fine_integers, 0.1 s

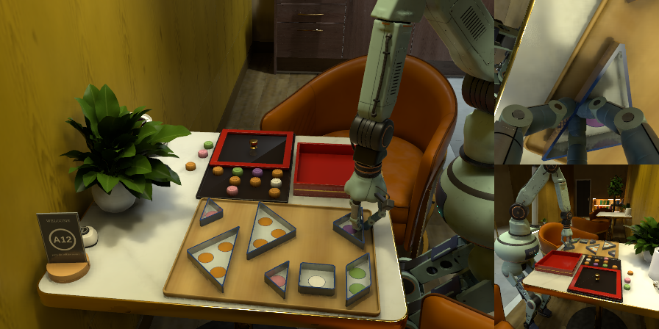R 229 207 779, 0 0 -100, 99 14 0, 0, tips 0 -9 145, 5 4 145, -5 4 145. Base. Camera 184 1243 1538, 26 -82 -50, -96 -29 -2
22932,20654,77857,-20635,-23684,55,0,0,-937,14550,528,365,14541,-522,370,14546,0,0,0

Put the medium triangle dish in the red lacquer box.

22979,20680,79190,-20634,-23686,53,2196,0,1161,13250,-1962,-1194,12405,1894,-1198,12433,-22,1,0
